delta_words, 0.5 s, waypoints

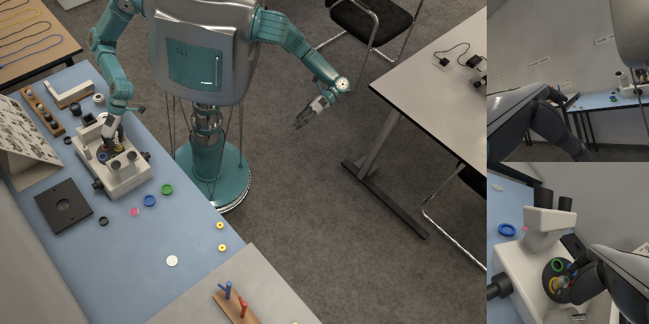R -408 1349 943, 2 100 -1, -55 1 -84, 14, tips 16 26 125, 15 64 126, 7 45 70. L 295 1320 1065, -68 67 -28, 21 55 80, 96, tips 15 12 123, 21 -106 124, 4 -106 125. Base. Camera 1471, 5 84 54, 100 -6 0

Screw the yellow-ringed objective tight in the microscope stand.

R right 0 close 11t485509499i514492499m500500500 B500500500
